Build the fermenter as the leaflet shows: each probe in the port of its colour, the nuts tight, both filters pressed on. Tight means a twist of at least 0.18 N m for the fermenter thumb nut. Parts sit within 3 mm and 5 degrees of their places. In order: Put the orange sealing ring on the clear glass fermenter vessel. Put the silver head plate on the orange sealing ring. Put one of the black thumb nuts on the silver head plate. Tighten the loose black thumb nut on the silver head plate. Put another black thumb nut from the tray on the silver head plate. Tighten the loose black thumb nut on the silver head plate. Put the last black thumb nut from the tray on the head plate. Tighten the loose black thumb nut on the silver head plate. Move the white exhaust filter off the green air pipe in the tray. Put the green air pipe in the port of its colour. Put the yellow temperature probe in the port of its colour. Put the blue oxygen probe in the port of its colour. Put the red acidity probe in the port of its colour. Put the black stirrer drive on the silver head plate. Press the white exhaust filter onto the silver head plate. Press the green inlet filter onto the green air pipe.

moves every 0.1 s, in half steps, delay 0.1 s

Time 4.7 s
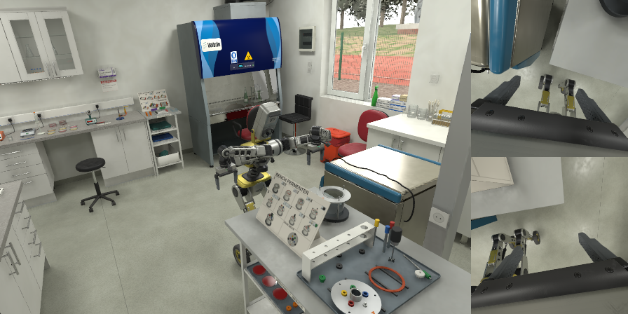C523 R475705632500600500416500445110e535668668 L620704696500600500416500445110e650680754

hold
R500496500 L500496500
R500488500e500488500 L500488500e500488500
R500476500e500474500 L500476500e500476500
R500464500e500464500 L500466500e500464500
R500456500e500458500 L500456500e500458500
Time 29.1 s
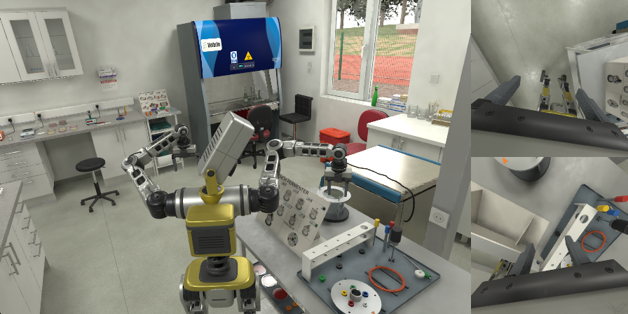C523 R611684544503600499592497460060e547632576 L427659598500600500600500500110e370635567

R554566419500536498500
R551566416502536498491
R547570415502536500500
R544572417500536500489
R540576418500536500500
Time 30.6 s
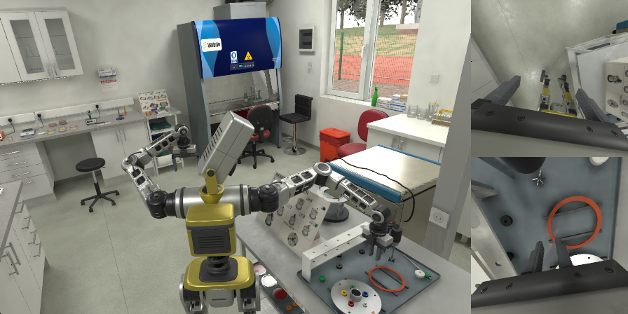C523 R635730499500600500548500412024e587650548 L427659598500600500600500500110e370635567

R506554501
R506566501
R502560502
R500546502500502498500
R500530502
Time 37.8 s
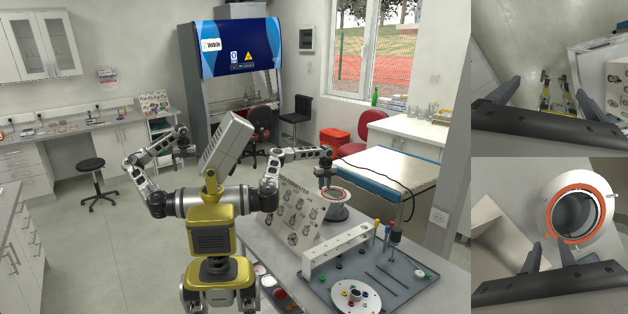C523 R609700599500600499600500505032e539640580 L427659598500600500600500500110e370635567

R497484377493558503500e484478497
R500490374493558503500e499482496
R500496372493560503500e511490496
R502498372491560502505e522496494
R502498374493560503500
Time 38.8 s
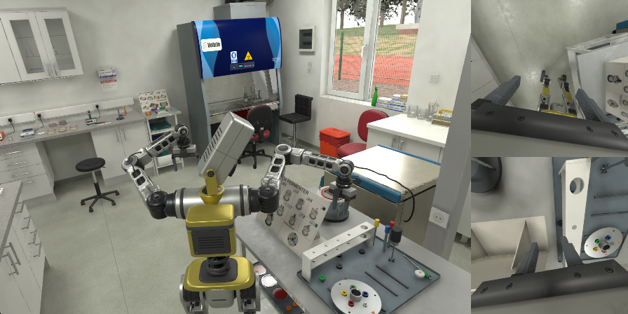C523 R608697533490599494550500414044e553637575 L427659598500600500600500500110e370635567

R501508378498560502500
R501510378498558502503
R499516378498558502500e585504439
R497524379500556502503
R497530379500556502500
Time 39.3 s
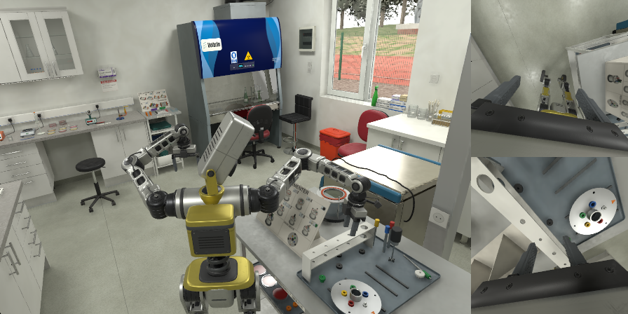C523 R608701501486599500498500400055e575638560 L427659598500600500600500500110e370635567

R496534381500556500500
R495542387500554500500
R494552393500552500500
R490564402500550500500
R488574416498548498505
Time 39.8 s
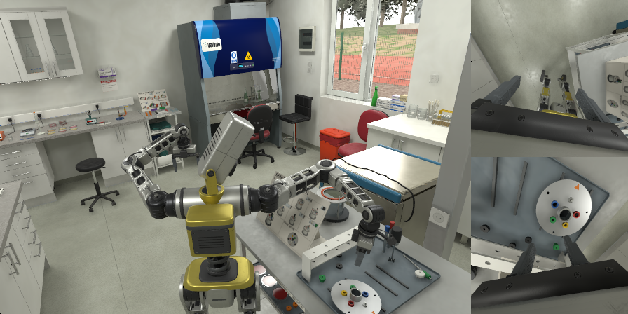C523 R606714471487599507451500413055e593645535 L427659598500600500600500500110e370635567

R487572440498538498500
R489562463498526498497
R493538482500514500500
hold
hold
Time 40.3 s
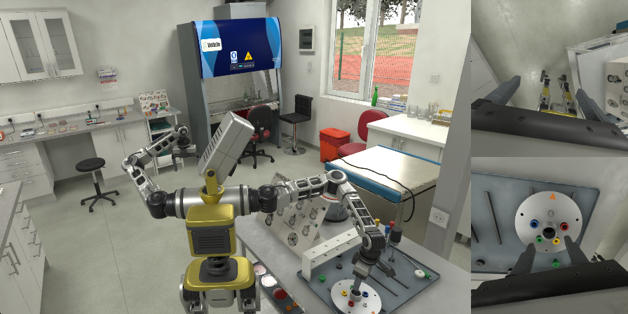C523 R604727462489599510433500426057e596649524 L427659598500600500600500500110e370635567

hold
hold
hold
R496526501498500500500
R493552505
R492560509
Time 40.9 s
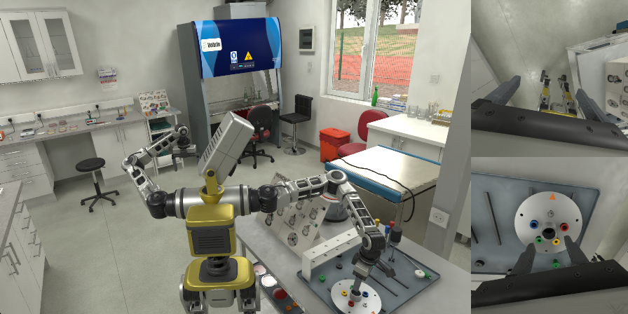C523 R603730462490599509433500425057e597649523 L427659598500600500600500500110e370635567

R495554507
R495542505
R497530504500502498500
R500514502
R500504502500500500500
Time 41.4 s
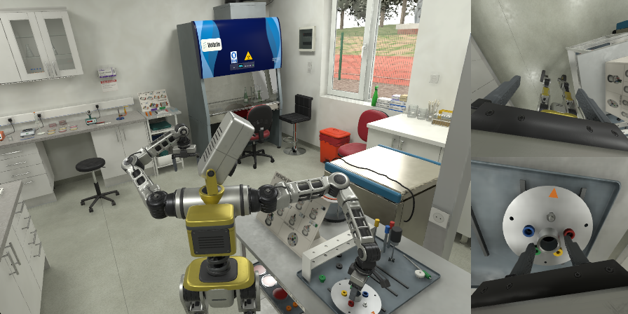C523 R602741464490599509433500426057e597650520 L427659598500600500600500500110e370635567

hold
R500500500500500500460
R500500500500500500460
R500500500500500500460
R500500500500500500490
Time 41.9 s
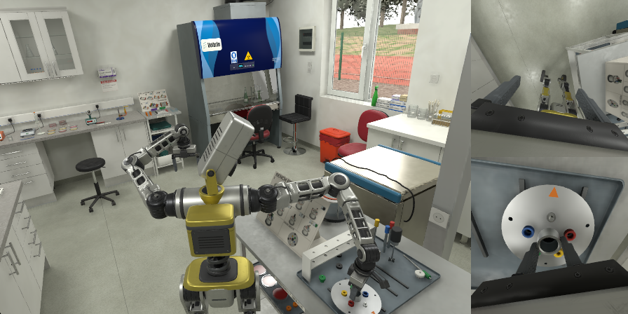C523 R602742464490599509433500426043e597650520 L427659598500600500600500500110e370635567

R500494500500500500490
R500480500500500500490
R498460500
R498440500
R500440500
R500466500
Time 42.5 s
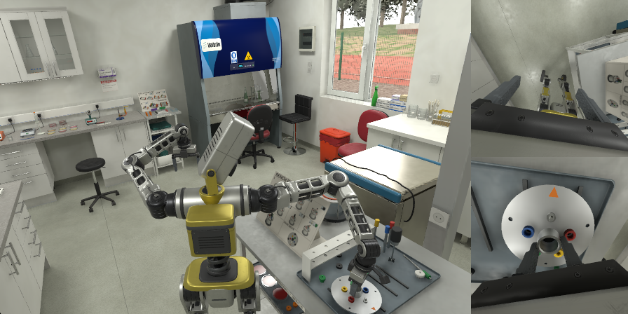C523 R602733464490599509433500426043e596648524 L427659598500600500600500500110e370635567

R500490500
hold
hold
R513474515500486500500
R527448530500470500500
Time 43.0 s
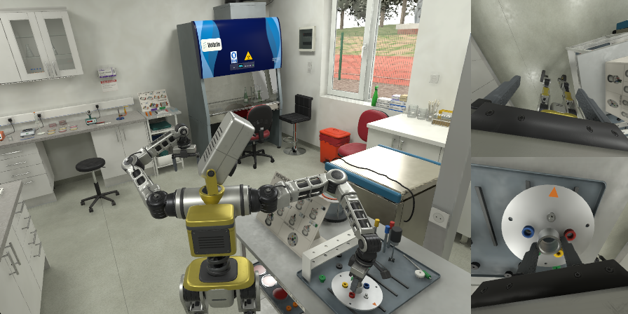C523 R602730464490599509434500425043e596648526 L427659598500600500600500500110e370635567

R538428548498452500500
R539424562498438498500
R535430574500432498500
R528438579500432498500
R525446582500432498500
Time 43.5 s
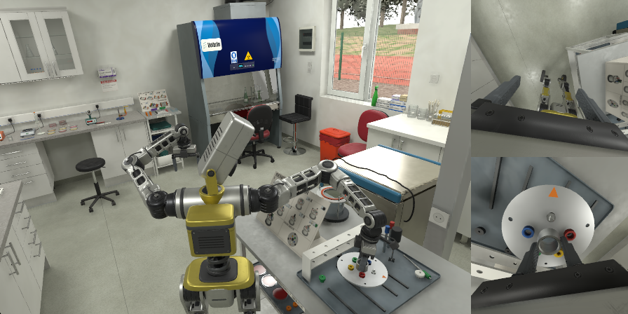C523 R612713480488599503479500402043e588641544 L427659598500600500600500500110e370635567

R523450584498432498500
R520454585498432498500
R520458587498432498500
R518462587498432500500
R516464585498434500500
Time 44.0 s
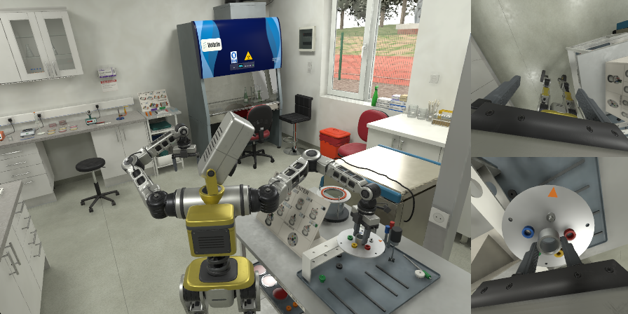C523 R618701502491599494541498409043e574636560 L427659598500600500600500500110e370635567

R516466585498434498500
R516468585498432498500
R514470584498432500500
R510470583498432500500
R510472585498432498500
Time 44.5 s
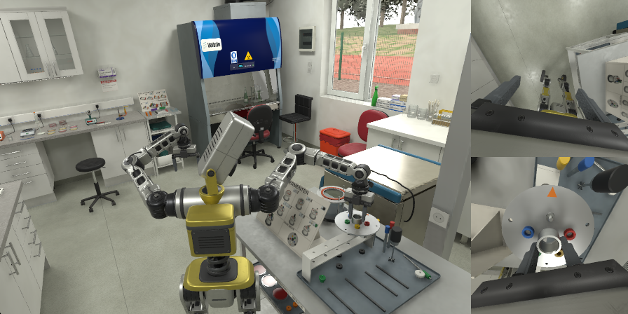C523 R622694525497599488587496450043e560632569 L427659598500600500600500500110e370635567

R508474585498432498500
R508476583498432500500
R509478581498432500500
R507480579496432499500
R505482578496434499500
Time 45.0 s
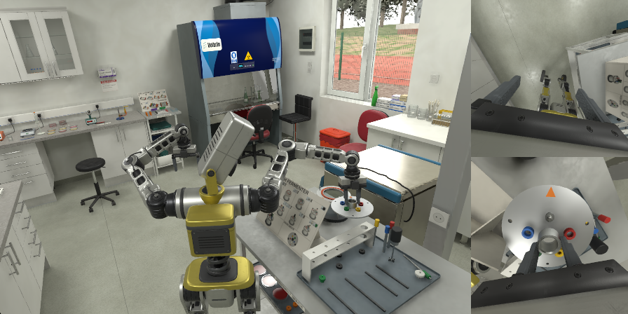C523 R624688547506599487599495512042e550629573 L427659598500600500600500500110e370635567

R505482578498434500500
R507482581498432500500e484484499
R505484578498432500500e488484498
R503488578498432502500e492488498
R502492576498434502500e496492499
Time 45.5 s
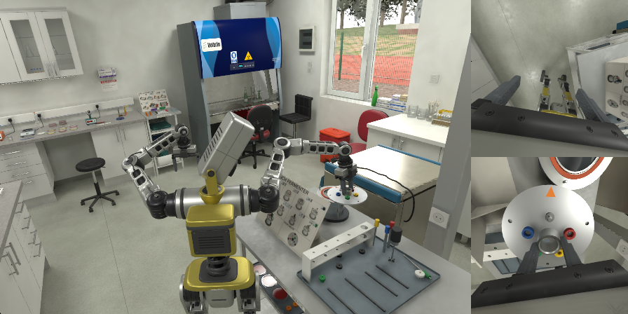C523 R626685568513599490573497568042e546626574 L427659598500600500600500500110e370635567

R502494576498434502500e500496498
R500496573498432502500e503496496
R499498571500432500500
R499500571500432500500
R499502571500434502500
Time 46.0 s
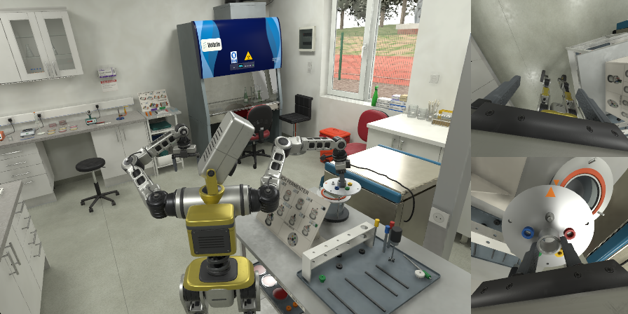C523 R626685588516599498519499598042e547626573 L427659598500600500600500500110e370635567

R499508569498434502500
R498514565500432502500
R497522560500432502500
R498528555500432502500
R496540550500434500500
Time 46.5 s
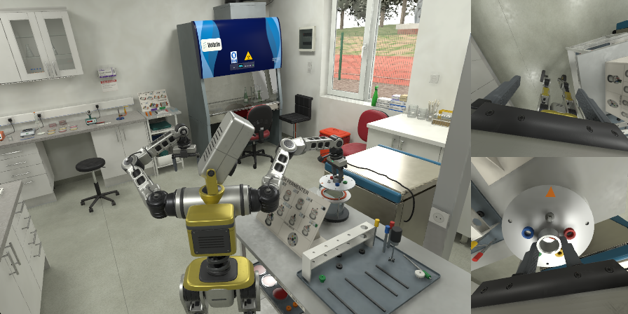C523 R626689605513599505457501590042e554630572 L427659598500600500600500500110e370635567

R498550544502440500500
R499550528500460500500
R500542512500480500500
R498524502500492500500
R498506500
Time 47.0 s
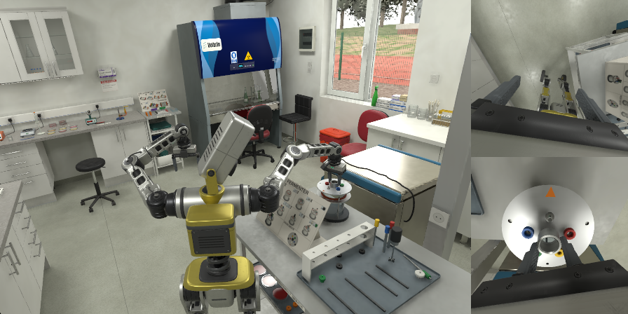C523 R626702613510599510426500568042e558638572 L427659598500600500600500500110e370635567

hold
hold
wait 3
R498494498
hold
hold
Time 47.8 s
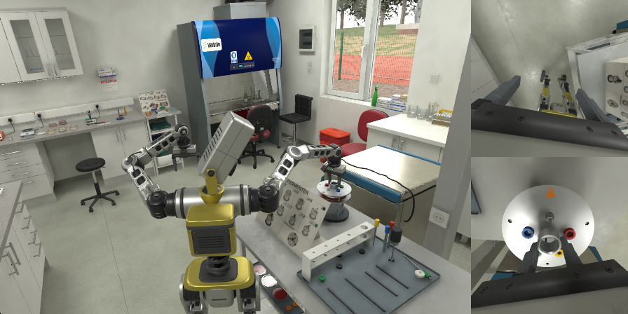C523 R626703613510599510426500567042e558637572 L427659598500600500600500500110e370635567

hold
R498498498500506502500
R499500496500510502500
R501502494500508502500
R501504496
R498508500
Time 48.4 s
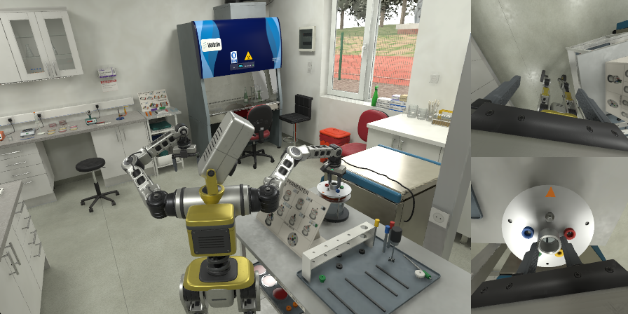C523 R626703612509599509430500571042e559638572 L427659598500600500600500500110e370635567

R498512500
R500516500
R500516498
R498516498
R498514500
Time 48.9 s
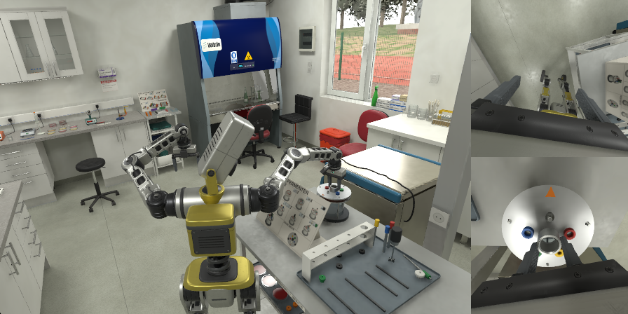C523 R626708612508599509430499571042e559641573 L427659598500600500600500500110e370635567

R498506500
hold
hold
R498504500500500500514
R498504500500500500511
